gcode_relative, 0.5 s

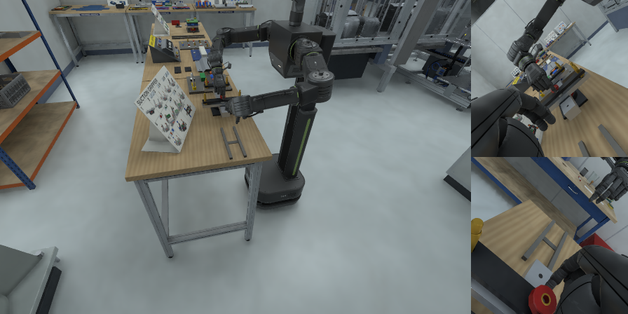R 445 48 1012, -2 1 -100, 0 100 1, 19, tips 11 18 105, 13 61 105, 5 37 58, -8 35 52, -18 34 47. L 445 355 1070, 0 -34 -94, -1 94 -34, 52, tips 13 -7 105, 20 -71 106, 6 -72 105, -9 -34 55, -18 -33 50. Base. Camera 655 1177 1595, -19 -71 -67, -97 23 2

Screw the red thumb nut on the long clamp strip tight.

T1 G91 G1 X0.0 Y0.0 Z0.0 A0.0 B0.0 C0.0 S8.7
T1 M100 (thumb) -17.4 9.9 -0.6
T1 M100 (index) 17.5 -9.3 -0.3
T2 G91 G1 X0.0 Y0.0 Z0.0 A0.0 B0.0 C0.0 S52.1
